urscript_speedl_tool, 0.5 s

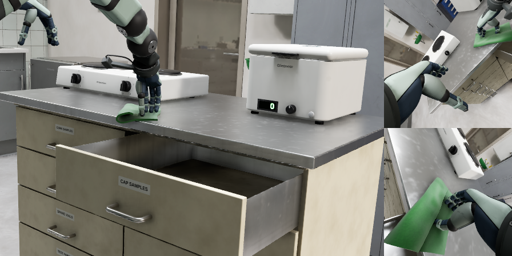R -110 210 1230, 0 100 1, 15 -1 99, 43, tips 13 12 104, 18 68 105, 3 68 105, -10 68 102. L -382 50 1245, 0 100 0, -61 0 -79, 81, tips 13 10 103, 18 -89 104, 3 -89 105, -11 -90 102. Camera 388, 1 20 98, 100 -5 0

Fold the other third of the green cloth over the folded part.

speedl(in_tool([0.003, -0.028, 0.000, 0.00, 0.00, 1.22]), a=5) # right
rq_move(116) # right
set_thumb([0.000, 0.000, 0.000]) # right
set_index([0.000, 0.000, 0.000]) # right
set_middle([0.000, 0.000, 0.000]) # right
set_ring([0.000, 0.000, 0.000]) # right
speedl(in_tool([-0.001, 0.000, 0.000, 0.00, 0.00, 0.00]), a=5) # left
rq_move(0) # left
set_thumb([0.000, 0.000, 0.000]) # left
set_index([0.000, 0.000, 0.000]) # left
set_middle([0.000, 0.000, 0.000]) # left
set_ring([0.000, 0.000, 0.000]) # left
